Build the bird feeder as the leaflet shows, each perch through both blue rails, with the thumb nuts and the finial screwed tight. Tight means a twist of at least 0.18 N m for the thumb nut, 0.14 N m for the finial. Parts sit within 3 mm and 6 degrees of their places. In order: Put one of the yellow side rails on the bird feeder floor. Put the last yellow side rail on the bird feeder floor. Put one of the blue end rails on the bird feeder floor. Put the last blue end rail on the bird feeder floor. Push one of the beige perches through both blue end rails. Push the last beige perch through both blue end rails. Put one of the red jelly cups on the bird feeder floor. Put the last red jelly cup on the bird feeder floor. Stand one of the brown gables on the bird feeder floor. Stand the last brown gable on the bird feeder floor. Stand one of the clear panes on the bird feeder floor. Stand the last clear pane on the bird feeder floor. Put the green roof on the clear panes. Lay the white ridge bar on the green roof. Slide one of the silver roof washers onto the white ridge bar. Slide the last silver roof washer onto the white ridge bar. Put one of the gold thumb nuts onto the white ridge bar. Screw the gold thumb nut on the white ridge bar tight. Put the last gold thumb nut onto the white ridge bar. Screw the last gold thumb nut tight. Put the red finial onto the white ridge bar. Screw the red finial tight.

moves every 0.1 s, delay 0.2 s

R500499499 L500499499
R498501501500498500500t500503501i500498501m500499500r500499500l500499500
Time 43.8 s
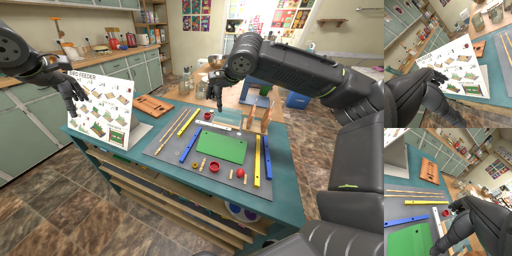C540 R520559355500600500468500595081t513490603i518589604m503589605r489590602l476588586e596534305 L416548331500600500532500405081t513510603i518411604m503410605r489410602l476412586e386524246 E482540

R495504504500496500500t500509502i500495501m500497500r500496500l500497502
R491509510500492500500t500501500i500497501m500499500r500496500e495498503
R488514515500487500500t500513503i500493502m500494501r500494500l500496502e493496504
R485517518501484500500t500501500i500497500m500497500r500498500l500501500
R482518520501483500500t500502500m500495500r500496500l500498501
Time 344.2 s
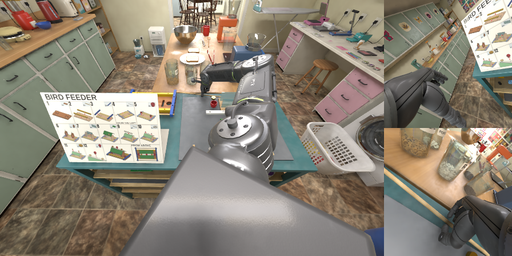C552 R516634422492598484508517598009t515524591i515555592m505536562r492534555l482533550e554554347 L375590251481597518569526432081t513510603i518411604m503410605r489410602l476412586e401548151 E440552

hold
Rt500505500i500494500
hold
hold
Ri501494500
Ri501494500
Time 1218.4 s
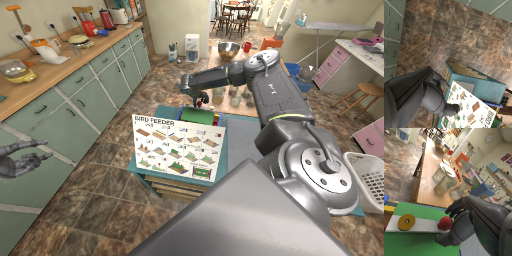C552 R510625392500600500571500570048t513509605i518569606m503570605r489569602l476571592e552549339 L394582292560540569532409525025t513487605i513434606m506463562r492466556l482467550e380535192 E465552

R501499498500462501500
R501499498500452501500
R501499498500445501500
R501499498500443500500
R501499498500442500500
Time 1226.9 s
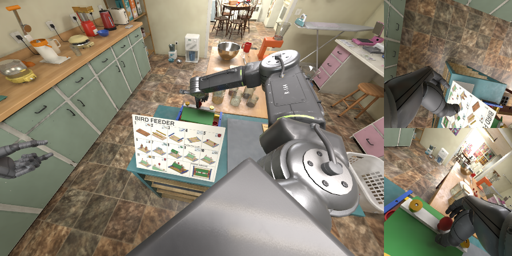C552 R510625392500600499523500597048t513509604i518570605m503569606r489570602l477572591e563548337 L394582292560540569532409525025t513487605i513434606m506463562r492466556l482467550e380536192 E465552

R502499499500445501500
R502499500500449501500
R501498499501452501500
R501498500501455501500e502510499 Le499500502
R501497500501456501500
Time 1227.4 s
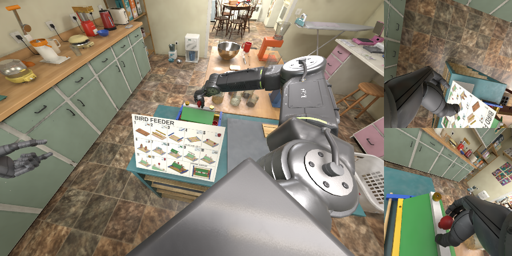C552 R510625392501600499443502582048t513509604i518570605m503569606r489570602l477572591e577549331 L394581292560540569532409525025t513487605i513434606m506463562r492466556l482467550e380536192 E465552

R501498500500454502500
R500499499500449502500
R498499499500450502500
R498499499500457502500
R499499498500471501500
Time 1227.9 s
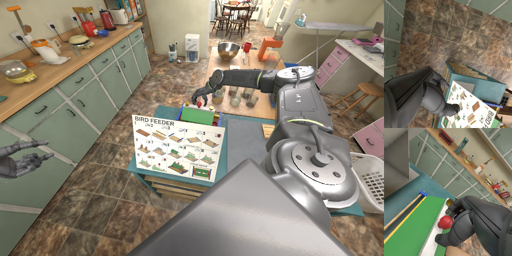C552 R511626392501600500403501524048t513509604i518570605m503569606r489570602l477572591e575556332 L394582292560540569532409525025t513487605i513434606m506463562r492466556l482467550e379537192 E465552

R500499498500485501500
hold
hold
hold
hold
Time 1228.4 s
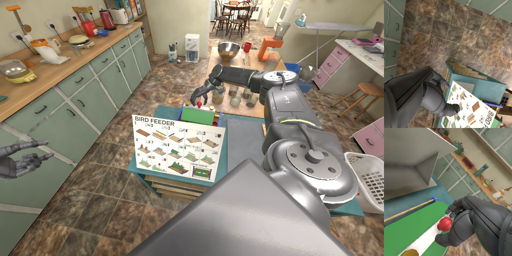C552 R510626392499600500400499490048t513509604i518570605m503569606r489570602l477572591e567560334 L394582292560540569532409525025t513487605i513434606m506463562r492466556l482467550e380537192 E465552

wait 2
Rt499504500i500497500m500497500r500497500l500496500
Rt499506500i500495500m500495500r500495500l500494500
Ri500495500m500495500l500494500
Rt500505500i500495500m500494500r500495500l500494500
Rt500504500i500495500m500494500r500495500l500494500
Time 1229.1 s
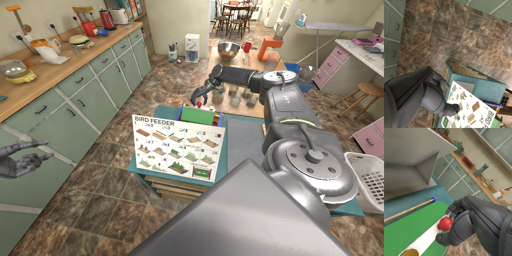C552 R510626392499600500400499490043t512512604i518567605m503567606r489567602l477568591e567560335 L394582292560540569532409525025t513487605i513434606m506463562r492466556l482467550e380537192 E465552

Rt500504500i500495500m500494500r500495500l500494500
Rt500504500i500495500m500494500r500494500l500494500
Rt500504500i500495500m500494500r500494500l500495500
Rt500504500i500495500m500494500r500494500l500495500
Rt500504500i500495500m500499499r500494500l500495500
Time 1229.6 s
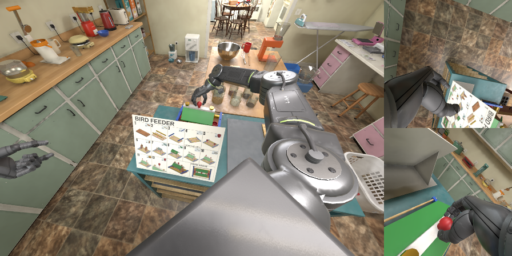C552 R510626392500600500400499490028t512518604i518560605m503558606r489560602l477559591e567560335 L394582292560540569532409525025t513487605i513434606m506463562r492466556l482467550e380537192 E465552

Rt500501500i500499500m500498499r500494500l500495500
R501499499500506500500t501506499i500498499m501497499
R501499499500514500500t501511497i500495498m501495498
R500499499500525500500t501510498i500495499m500495499
R500499499500533500500m500495498e520488493
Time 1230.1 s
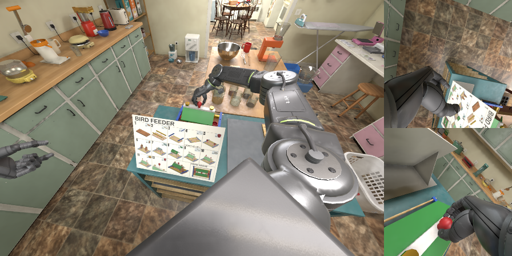C552 R510626392500600500400500492024t513520605i518557606m503556606r489551603l476552592e568560334 L394582292560540569532409525025t513487605i513434606m506463562r492466556l482467550e380537192 E465552

R500500500500538500500i499495499 Le501497502
R501500500500540500500t501510497
R500500499500540500500t501512497i499494498m500495498
R500500499500540500500i499493498
R499500498500540501500m500494498
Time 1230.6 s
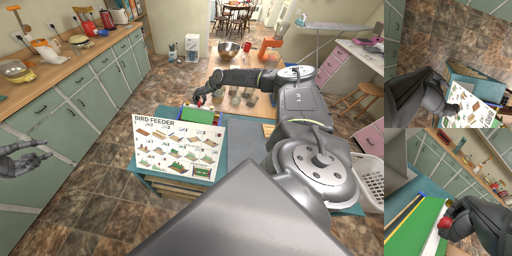C552 R510625392501600500408501539022t513521604i518556605m503555605r489550602l476551591e576554332 L394581292560540569532409525025t513487605i513434606m506463562r492466556l482467550e380536192 E465552

R499499499500540501500
R500499499501540501500
R500499500501540500500
R501499500501541500500e485500507
R501499500501541500500
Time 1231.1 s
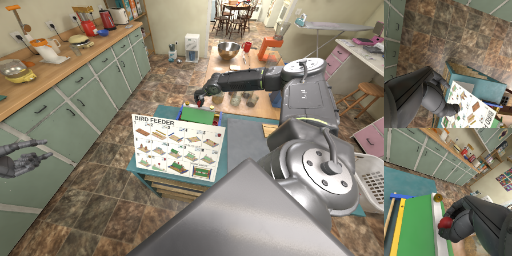C552 R510625392500600499447501585021t512522604i517556605m503556605r489550602l476551591e577550331 L394581292560540569532409525025t513487605i513434606m506463562r492466556l482467550e380535192 E465552

R501499499501541500500
R501499499500540499500
R501498499500540499500
R501499499500541499500e467501512
R500499499500541500500
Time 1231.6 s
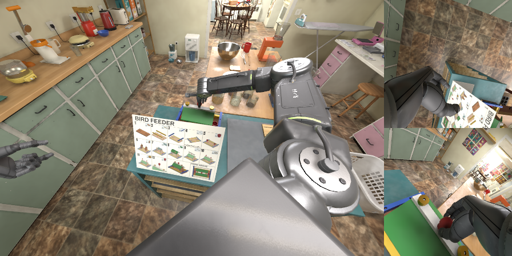C552 R510626392500600500506500600021t513522604i517556605m503555605r489550602l476551591e571551334 L394582292560540569532409525025t513487605i513434606m506463562r492466556l482467550e380536192 E465552

R500499499500539500500e463495511
R501499498500533500500e465492508 Le500499502
R501498498500525499500
R501499498500515499500e481495503
Rt499507498i500495499m501496499
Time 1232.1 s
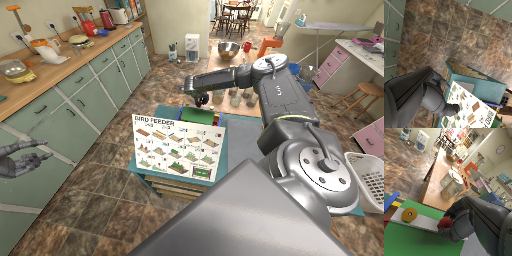C552 R510625392499600500561500579022t513522604i517556605m503555605r489550602l476551591e557550338 L394582292560540569532409525025t513487605i513434606m506463562r492466556l482467550e380535192 E465552

R501499499500502500500
hold
hold
Rt500506499i500497499m500497499
Rt500502500i500499500m500499500
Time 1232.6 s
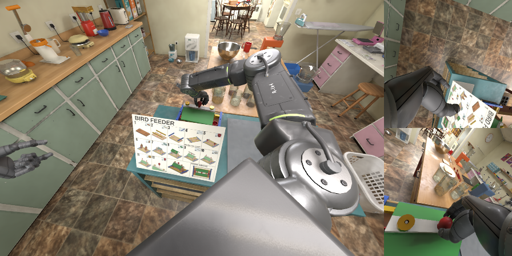C552 R510625392500600500571500570022t513521604i518556605m503555606r489550602l476551591e552548339 L394581292560540569532409525025t513487605i513434606m506463562r492466556l482467550e380535192 E465552

Rt500499500i500501500m500501500r500501500l500501500
Rt500499500i500501500m500501500r500502500l500502500
Rt500498500i500502500m500502500r500503500l500503500
Rt500497500i500502500m500503500r500503500l500503500
Rt500494500i500506500m500507500r500507500l500507500
Rt500490500i500510500m500512499r500517500l499515501
Ri500510500l499515500
Rr500510500l501511500
Rr500504499l501505499
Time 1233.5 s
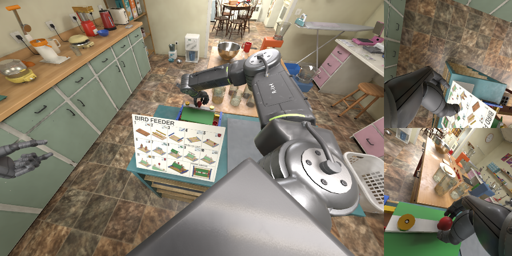C552 R510625392500600500571500571037t513514604i518563606m503564606r489559603l476560592e552548339 L394581292560540569532409525025t513487605i513434606m506463562r492466556l482467550e380535192 E465552

hold
R501499499500499500500
R501499499500490500500
R501499499500479500500
R501499499500465500500e526494494
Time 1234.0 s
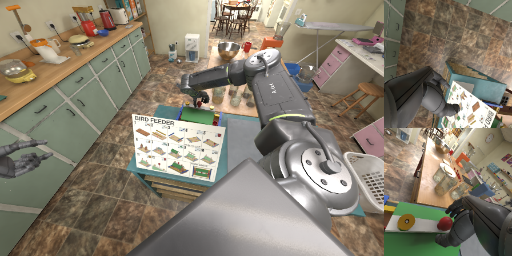C552 R510625392500600500570500571049t512509604i518570605m503570605r489570602l476571592e553548339 L394581292560540569532409525025t513487605i513434606m506463562r492466556l482467550e380535192 E465552

R501499498500453500500
R501499498500446501500e542504488
R501499498500443501500
R501499498500443501500
R501499498500443501500
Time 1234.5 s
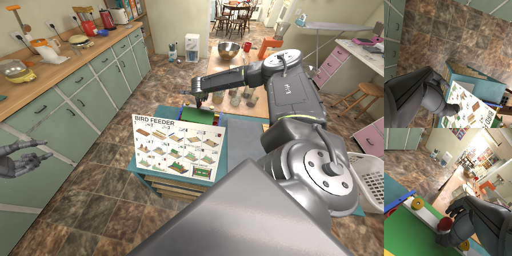C552 R510625392501600499516500599049t513509604i518570605m503570605r489570602l476572591e565547336 L394582292560540569532409525025t513487605i513434606m506463562r492466556l482467550e380535192 E465552

R501499498500447501500
R501498499500450501500
R501498500501454501500e505506498
R501498501501455501500
R501498501501456502500e498524501 Le500500502
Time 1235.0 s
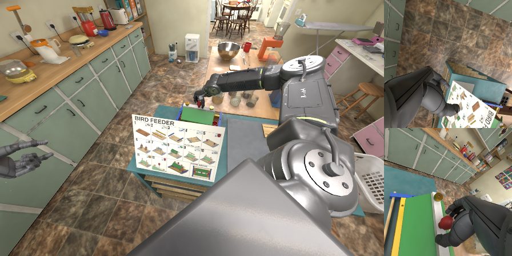C552 R510626392502600499438502578049t513509604i518570605m503570605r489570602l476572591e577549331 L394582292560540569532409525025t513487605i513434606m506463562r492466556l482467550e380535192 E465552

R500498500500452502500
R501499499500449502500
R499498499500452502500
R499498499500462502500
R499498498500476501500
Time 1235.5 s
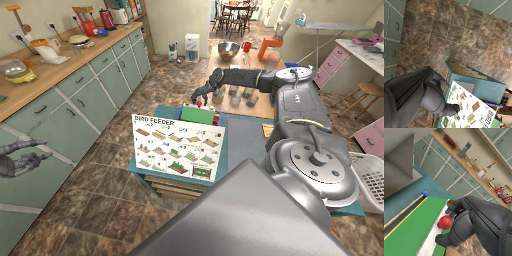C552 R511625392501600500402501518049t513509604i518570605m503570605r489570602l476572591e574556332 L394581292560540569532409525025t513487605i513434606m506463562r492466556l482467550e380535192 E465552

hold
hold
hold
hold
hold
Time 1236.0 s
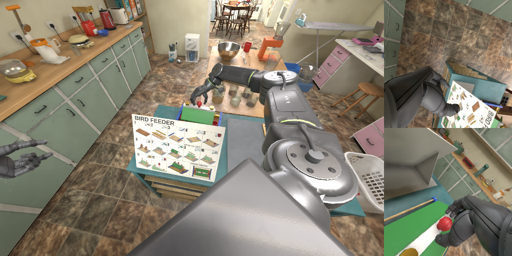C552 R510625392500600500401500490049t513509604i518570605m503570605r489570602l476572591e567560335 L394581292560540569532409525025t513487605i513434606m506463562r492466556l482467550e380535192 E465552

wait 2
Rt500506500i500495500m500495500r500495500l500494500
hold
Rt500506500i500495500m500495500r500495500l500494500
Rt500504500i500495500m500495500r500495500l500494500
Rt500504500i500495500m500495500r500495500l500494500
